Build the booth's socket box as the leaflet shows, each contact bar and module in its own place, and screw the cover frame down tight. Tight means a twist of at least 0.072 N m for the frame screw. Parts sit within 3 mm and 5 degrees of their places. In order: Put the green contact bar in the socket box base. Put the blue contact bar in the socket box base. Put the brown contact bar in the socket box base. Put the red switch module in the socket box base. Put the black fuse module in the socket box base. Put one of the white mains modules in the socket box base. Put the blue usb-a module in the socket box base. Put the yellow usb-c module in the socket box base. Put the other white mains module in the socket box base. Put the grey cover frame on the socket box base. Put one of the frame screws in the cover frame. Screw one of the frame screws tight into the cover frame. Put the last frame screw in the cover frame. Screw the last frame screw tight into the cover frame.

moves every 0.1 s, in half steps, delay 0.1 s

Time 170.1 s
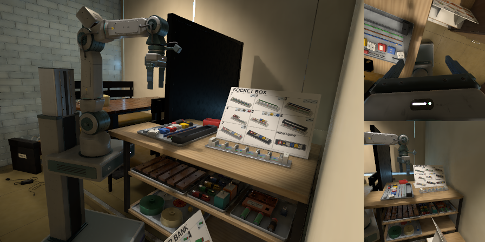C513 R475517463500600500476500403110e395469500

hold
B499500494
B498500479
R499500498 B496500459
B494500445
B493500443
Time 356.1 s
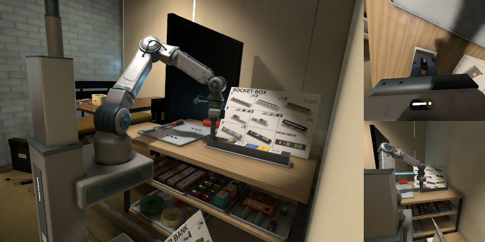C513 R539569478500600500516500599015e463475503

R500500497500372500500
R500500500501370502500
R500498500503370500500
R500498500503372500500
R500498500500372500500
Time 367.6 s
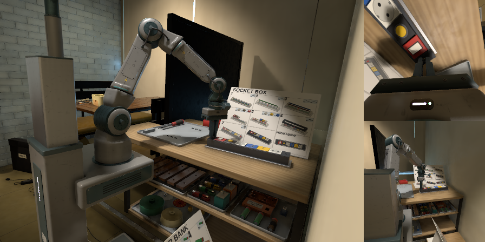C513 R539569478499600500410499457008e466463477

R500500500499522498500
R500500500500524500500
R500500500500524500500
R500500500500524500500
R500500500500522500500
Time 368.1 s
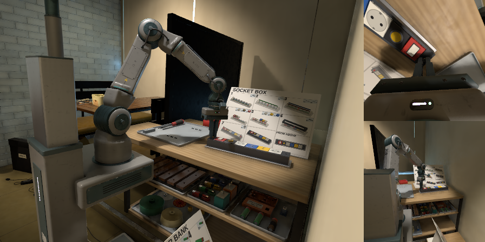C513 R539569478500600500403500476008e466463479

R500500500500522500500
R499500498500524500500
R499500498500524500500
R499500498500524500500
R500500500500522500500
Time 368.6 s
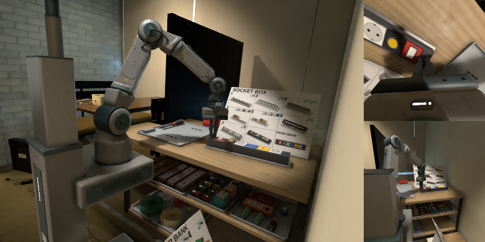C513 R539569479500600500400500496008e465463480

R500500500498522501500
R500500500498524501500
R500500500500524500500
R500500500500524500500
R500500500500520500500
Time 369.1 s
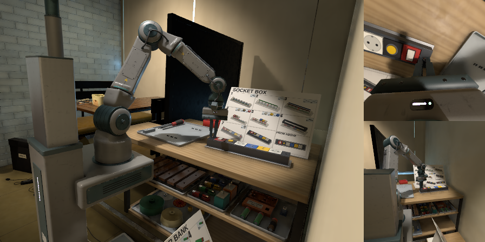C513 R539569479499600500401499516008e465464482

R500500500500512500500
hold
hold
R500500500500506500500
R500500500500528500500
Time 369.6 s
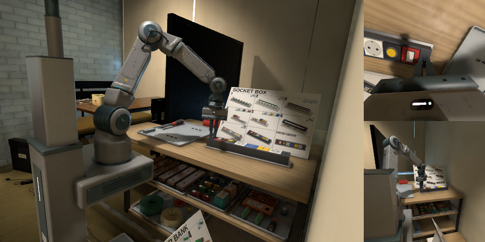C513 R539569479499600500403500524007e465464483

R502500499500552500500
R502500499500564500500
R502500499500566500500
R502500499500550500500
hold
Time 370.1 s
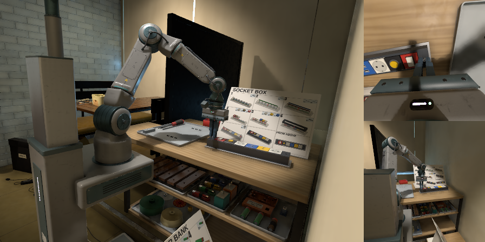C513 R540569479499600500424499565007e465466487

R500500500500506500500
hold
hold
R500500500500500500515e502490479
R500500500500500500508
hold
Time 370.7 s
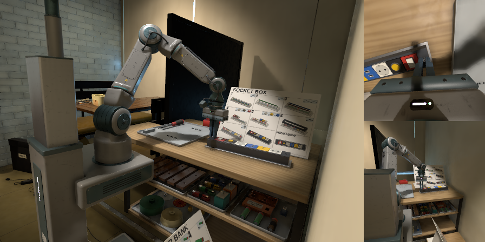C513 R540570479499600500428499569009e465466487

hold
hold
hold
R500500500500500500495
R500500500
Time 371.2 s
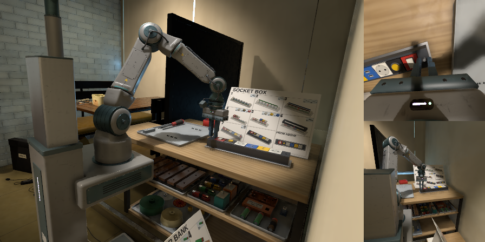C513 R540570478499600500428499569015e465465486

R500500500500500500497
hold
R499500498500500500497
hold
hold
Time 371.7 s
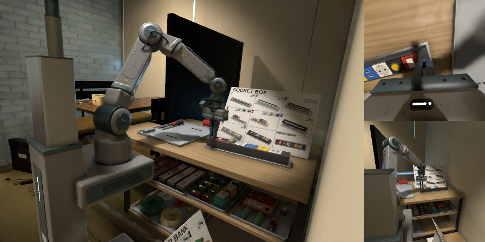C513 R540570479499600500428499569008e465465486

hold
R500500500
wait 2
R500500500500502500500
R500500500500514500500
R500500500500526500500
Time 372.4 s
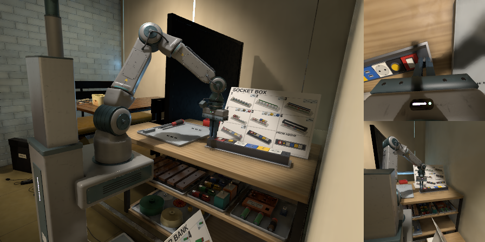C513 R540570479499600500428499569008e465465486

R500500500500532500500
R500500500500532500500
R500500500498534501500
R500500500498534501500
R500500500500534500500
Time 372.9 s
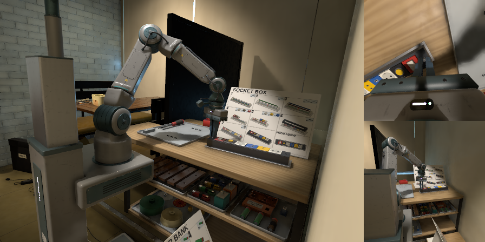C513 R540570478499600501445499584008e465466488

R500500500499532498500
R500500500500534500500
R498500501500534500500
R498500501500534500500
R498500501500532500500
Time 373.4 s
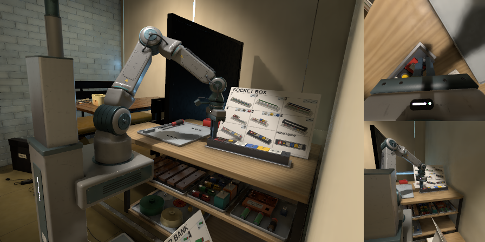C513 R540570478499600500475500597008e464468492

R500500500500532500500
R500500500500532500500
R500500500500534500500
R500500500500534500500
R500500500500532500500
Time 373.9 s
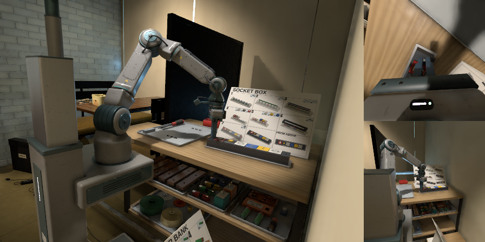C513 R540570478500600500503500600008e464470495

R500500500500530500500
R498500501500518500500
R498500501500508500500
hold
hold
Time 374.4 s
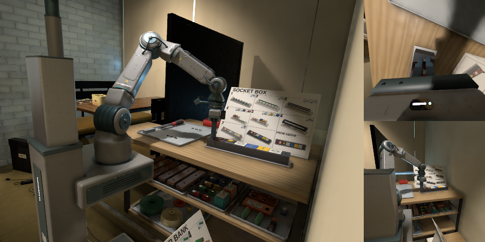C513 R540570478500600500523500597008e464472498

R500500500500500500507
hold
hold
hold
hold
R500500500500488500500
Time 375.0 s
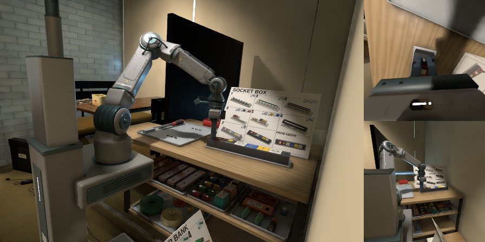C513 R540570478500600500524500597015e464472499

R498500501500446500500
R497500500500400500500
R498498497502376499500
R500498497503370500500
R502500499501370502500
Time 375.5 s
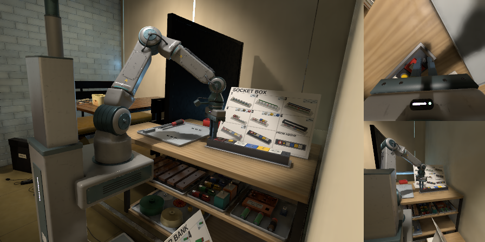C513 R539570478500600501458499591015e464468492

R503500500500370500500
R498500501502372499500
R497498500502372499500
R497500500500370500500
R498500501500370500500
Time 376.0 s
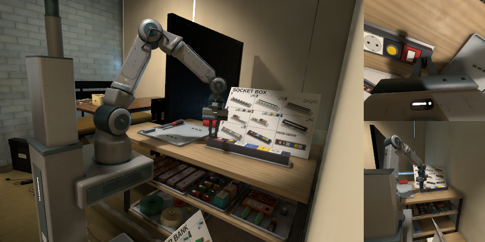C513 R539570478499600500400499501015e466463480

R500500500501370502500
R502498499501372502500
R500500500501372502500
R500500503502382499500
R500500500502424499500
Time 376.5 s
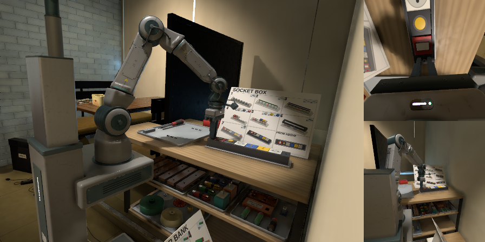C513 R539570478499600500446499416015e467461472

R500500500500470500500
hold
hold
hold
R500500500500500500495
hold
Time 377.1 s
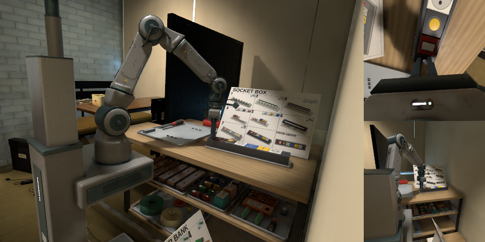C513 R539570478499600500476499403015e468461470

R500500500500500500497
hold
hold
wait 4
R500500500500508500500
R500500500500536500500
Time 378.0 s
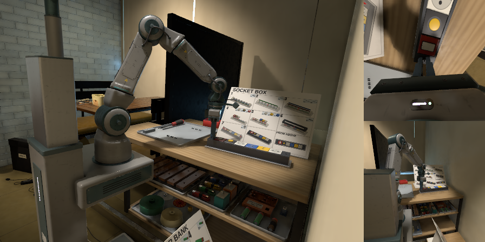C513 R539570478499600500476499403008e468461470

R500500500500566500500
R500500500500584500500
R500500500500586500500
R500500500500586500500
R500500500500586500500
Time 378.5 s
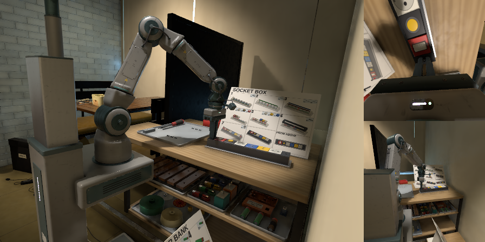C513 R539570478499600500426499433008e467462473

R500500500498586501500
R500500500498586501500
R500500500499586498500
R500500500499586498500
R500500500500586500500
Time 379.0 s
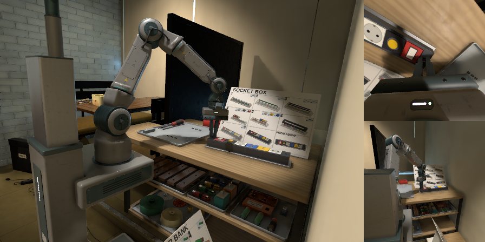C513 R539570478499600500400499502008e466463478

R500500500500586500500
R500500500500586500500
R500500500498586501500
R500500500498586501500
R500500500500586500500
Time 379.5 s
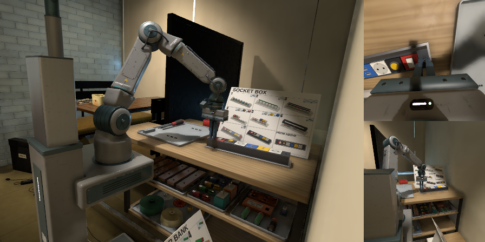C513 R539570478499600501428499570008e465465484

R500500500499586498500
R500500500500586500500
R499500498498586501500
R499500498498580501500
R499500498498574501500
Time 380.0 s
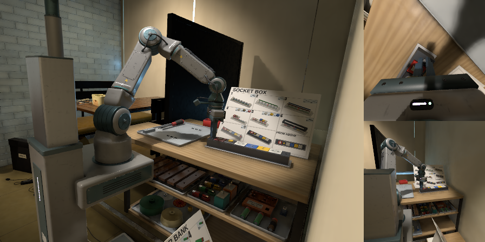C513 R539570478500600501487499599008e464468492

R500500500499550498500
R500500500499524498500
hold
hold
R500500500500500500507
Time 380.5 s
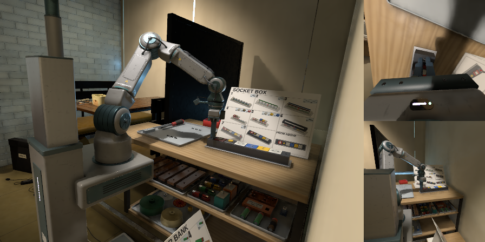C513 R539570478500600500524500597008e463472499

hold
hold
hold
R500500500500486500500
R500500500500440500500
R500500497500396500500
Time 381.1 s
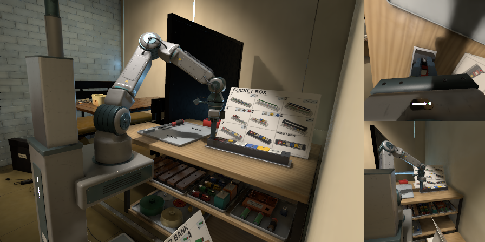C513 R539570478500600500522500598015e463472499

R500498497502374499500
R500498500503372500500
R500500503501370502500
R501500502500370500500
R498500501502370499500
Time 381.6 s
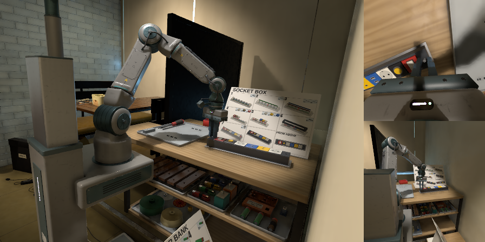C513 R539570478499600501429499570015e465465486

R497498500502372499500
R499500498500372500500
R502500499500370500500
R500500500501370502500
R500498500501370502500
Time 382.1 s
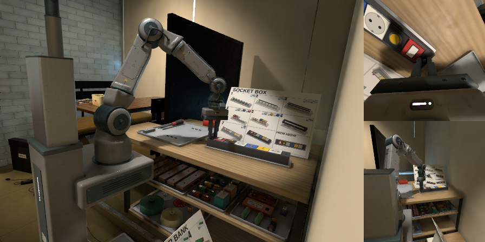C513 R539570478499600500403499477015e466462477

R500500500500372500500
R500500500500386500500
R500500500500430500500
hold
hold
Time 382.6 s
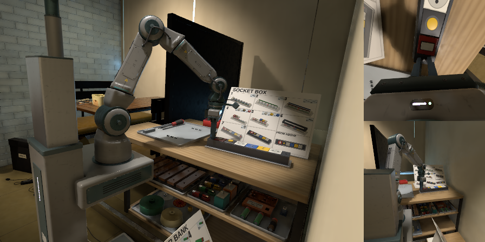C513 R539570478499600499474499403015e468461471

hold
hold
R499500498501500502495
hold
R500500500500500500497
hold
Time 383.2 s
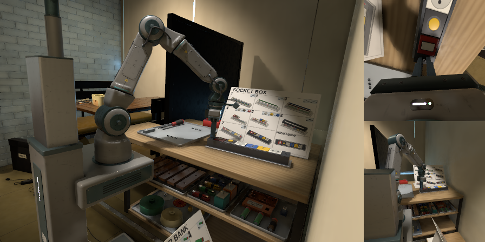C513 R539570478498600500476499403010e468461471

hold
hold
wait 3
R500500500500510500500
R500500500500540500500
R500500500500568500500
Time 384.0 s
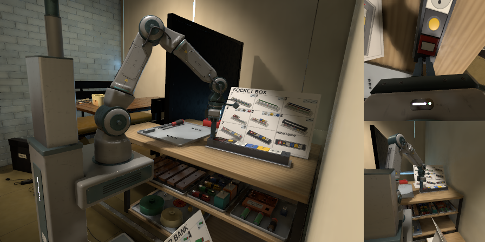C513 R539570478498600500474499404008e468461471

R500500500500584500500
R500500500500586500500
R500500500500586500500
R500500500500586500500
R500500500498586501500
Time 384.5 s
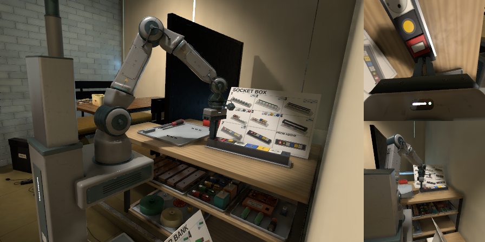C513 R539570478498600501419499441008e467462474

R500500500497586500500
R500500500499586498500
R500500500500586500500
R500500500500586500500
R500500500498586501500
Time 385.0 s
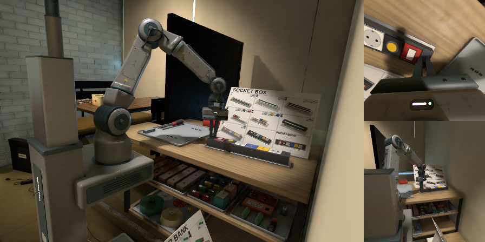C513 R539570478499600501401499512008e466463479

R500500500500586500500
R500500500500586500500
R500500500499586498500
R500500500498586501500
R500500500498586501500
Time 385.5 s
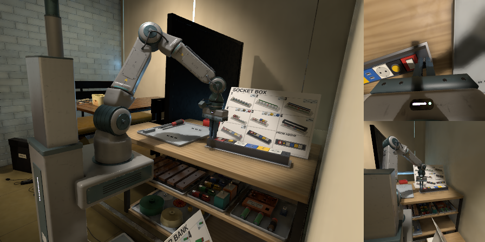C513 R539570478500600501435499576008e465465486

R500500500500584500500
R499500498499584498500
R499500498500582500500
R499500498498574501500
R500500500498548501500
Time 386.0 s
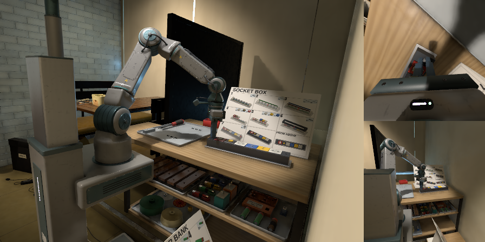C513 R540570478500600501503499600008e464469494

hold
hold
hold
R500500500500500500507
hold
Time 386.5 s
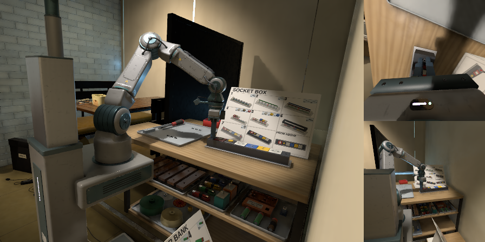C513 R540570478500600500524500597008e463472499

hold
hold
hold
R499500498500478500500
R499500498500430500500
R500500500500390500500
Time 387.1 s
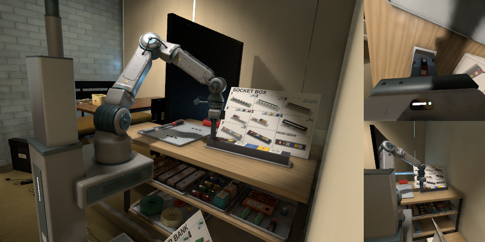C513 R539570478500600500520500598015e463472499

R502498499502374499500
R501498502502372499500
R500498500501370502500
R500500500500370500500
R500500500500370500500
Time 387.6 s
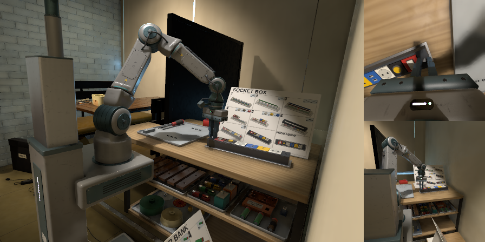C513 R539570478500600501426499567015e465465486

R498500501502370499500
R500500500501370502500
R499500498501372502500
R500500500501372502500
R498500501502370499500
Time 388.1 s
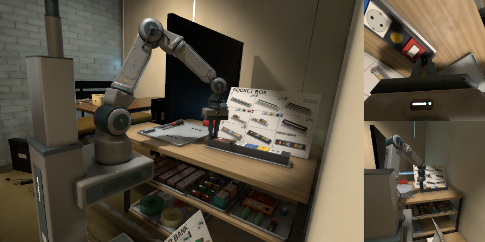C513 R539570478499600500407499462015e467462476

R500500500502370499500
R499500498500394500500
R500498500500440500500
hold
R500500500
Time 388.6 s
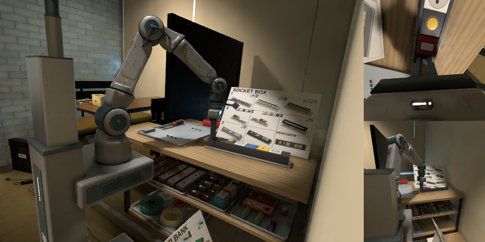C513 R539570478499600500472500404015e468461470

hold
hold
hold
R500500500500500500495
hold
R500500500500500500497
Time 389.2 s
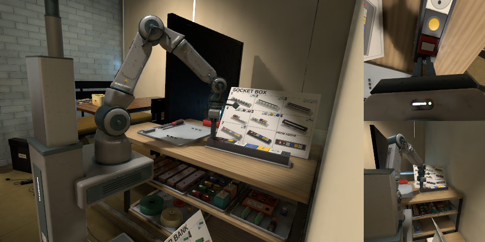C513 R539570478499600500475500403010e468461470

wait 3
R500500500500500500497
hold
hold
R500500500500514500500
R500500500498544501500
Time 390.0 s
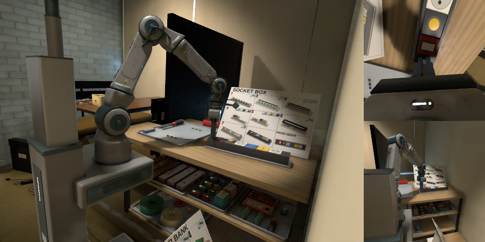C513 R539570478499600500475500403008e468461470

R500500500498568501500
R500500500500578500500
R500500500500580500500
R500500500500582500500
R500500500500580500500
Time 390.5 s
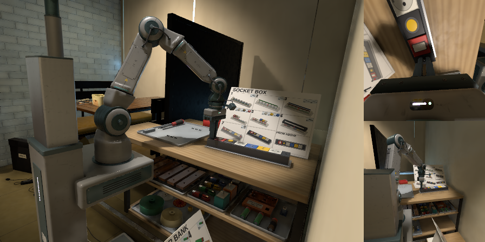C513 R539570478498600500425499434008e467462473

R500500500499580498500
R500500500500580500500
R500500500500580500500
R500500500500580500500
R500500500498580501500
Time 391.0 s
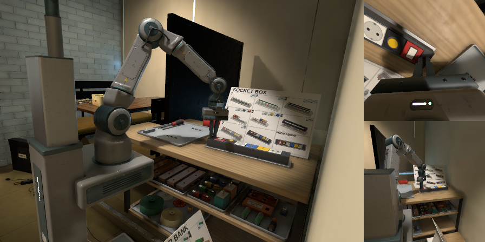C513 R539570478499600501400499498008e466463478

R500500500498580501500
R500500500500580500500
R500500500499580498500
R500500500499566498500
R500500500500538500500
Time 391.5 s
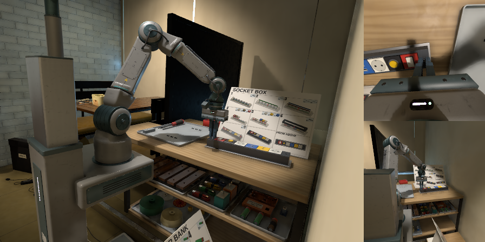C513 R539570478500600501422499562008e465464483

R500500500500512500500
hold
hold
R500500500500500500507
hold
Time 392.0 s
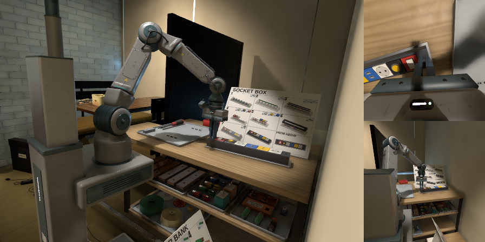C513 R539570478500600501428499570008e465465485

hold
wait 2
R500500500500500500495
hold
R500500500500500500497
R500500500500500500497
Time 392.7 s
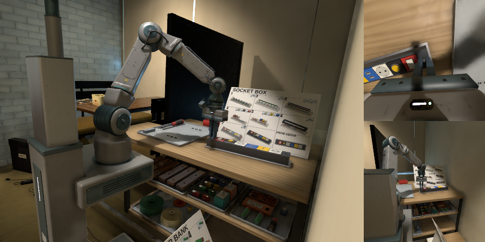C513 R539570478500600501429499570009e465465485

hold
hold
R500500500500500500497
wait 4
R500500500500506500500
R500500500500518500500
R500500500500528500500
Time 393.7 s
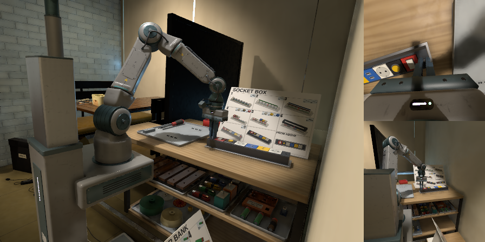C513 R539570478500600501429499571008e465465485

R500500500500532500500
R500500500500532500500
R500500500500534500500
R500500500500534500500
R500500500498534501500
